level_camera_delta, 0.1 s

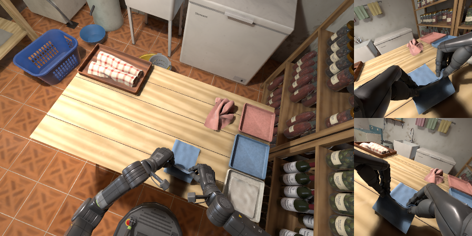R 141 779 66, -36 92 16, 23 -8 97, 0, tips 14 39 126, 25 50 126, 3 51 127, -13 47 122, -27 48 109. L 48 780 103, 35 93 -12, -47 7 -88, 0, tips 15 -37 127, 21 -51 126, 3 -49 126, -12 -47 122, -28 -49 110. Base. Camera 858, 9 92 38, 100 -9 0

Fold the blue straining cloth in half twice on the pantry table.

R507506518490500504500t501518494i495492497m501492496r500500500l500500500 L506506518491500504500t501479494i499509497m502505497l500499500 B500500500
